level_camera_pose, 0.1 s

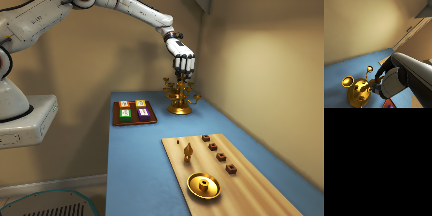R 116 217 903, 3 100 -5, 63 -6 -77, 10, tips 22 43 176, 24 86 178, 9 63 99, -14 58 89, -31 58 80. Base. Camera 392, 2 39 92, 100 -5 0
R529554476503600495563494423010t500500500i500500500m500500500r500500500l500500500 B500500500

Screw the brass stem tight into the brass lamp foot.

R529554476502600495563495423003t485506500i513495500
